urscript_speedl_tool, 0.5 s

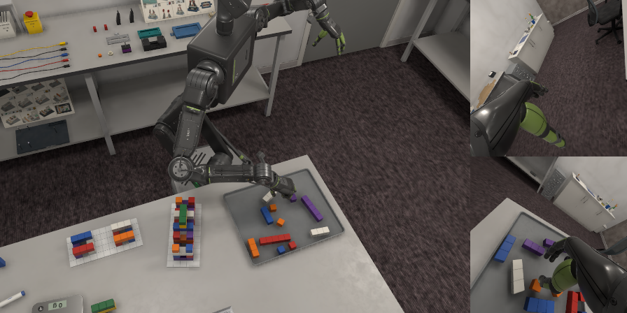R 265 1378 825, -1 100 0, 98 1 18, 37, tips 15 21 124, 24 73 126, 6 73 125, -10 40 66, -22 39 60. L 473 1103 1419, 0 100 0, -91 0 42, 96, tips 15 12 123, 21 -106 124, 4 -106 125, -13 -107 122, -28 -104 102. Base. Camera 1469, 5 81 59, 100 -6 0

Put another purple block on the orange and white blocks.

speedl(in_tool([0.061, 0.124, 0.066, 0.00, 0.00, -0.15]), a=5) # right
rq_move(156) # right
set_thumb([0.000, 0.000, 0.000]) # right
set_index([0.000, 0.000, 0.000]) # right
set_middle([0.000, 0.000, 0.000]) # right
set_ring([0.000, 0.000, 0.000]) # right
set_little([0.000, 0.000, 0.000]) # right
speedl(in_tool([-0.002, -0.001, 0.001, 0.00, 0.00, 0.00]), a=5) # left
rq_move(0) # left
set_thumb([0.000, 0.000, 0.000]) # left
set_index([0.000, 0.000, 0.000]) # left
set_middle([0.000, 0.000, 0.000]) # left
set_ring([0.000, 0.000, 0.000]) # left
set_little([0.000, 0.000, 0.000]) # left
set_base([0.000, 0.000, 0.000])
